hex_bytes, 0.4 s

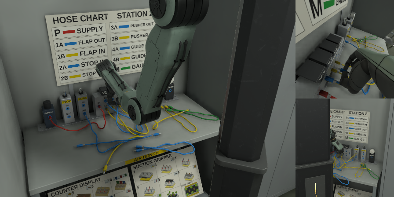R -167 649 1177, -35 92 15, 89 28 37, 0, tips 23 44 128, 26 68 131, 8 55 73, -14 53 66. Base. Camera 733, 0 46 89, 100 0 0

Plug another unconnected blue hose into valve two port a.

8397F980780B7F47DAFFF7FF7F280D80080080080D7FE8168007FC81A800800800
